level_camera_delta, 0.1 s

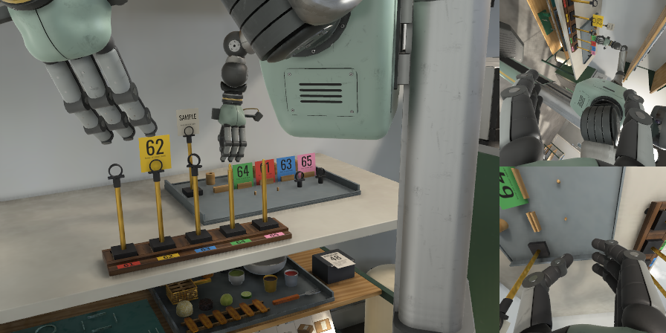R -76 367 1460, -13 99 -10, 43 -4 -90, 29, tips 0 -24 145, 23 22 147, 0 22 147, -23 22 147. L -132 31 532, 18 47 86, -9 -87 49, 126, tips 0 76 145, 23 -74 147, 0 -74 147, -23 -74 147. Base. Camera 527, -1 27 96, 100 3 0

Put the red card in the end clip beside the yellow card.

R526507536501500500501t500500500i500499500m500500500r500500500 L500500500i500500500m500500500r500500500 B500500500
